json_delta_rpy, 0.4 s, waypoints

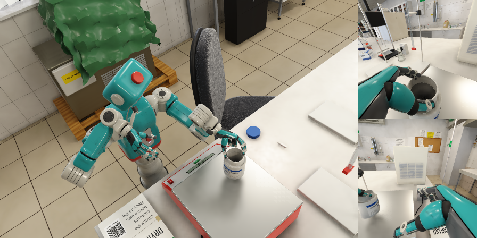R 331 -37 334, 45 66 -60, 87 -49 11, 63, tips 10 -8 81, 14 69 82, 3 70 83, -8 70 80, -19 69 68. L 480 154 259, 62 -33 -71, -48 -88 0, 45, tips 9 -4 82, 16 -57 83, 3 -61 83, -6 -28 37, -14 -28 33. Camera 869 -205 1001, -62 31 -72, 58 80 -16

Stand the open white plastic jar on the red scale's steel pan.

{"right": {"position": {"x": 0.0, "y": -0.2, "z": -0.2}}, "left": {"position": {"x": 7.0, "y": -46.8, "z": -29.4}, "rotation": {"roll": 0.0, "pitch": 0.1, "yaw": -2.1}, "grip": 0.47, "thumb": {"thumb_x": 2.0, "thumb_y": -16.0, "thumb_z": -2.0}, "index": {"index_x": -2.0, "index_y": 4.0, "index_z": 0.0}, "middle": {"middle_x": 0.6, "middle_y": 12.3, "middle_z": -1.4}, "ring": {"ring_x": -0.1, "ring_y": 0.3, "ring_z": -0.1}, "little": {"little_x": 0.2, "little_y": 0.0, "little_z": -0.1}}}
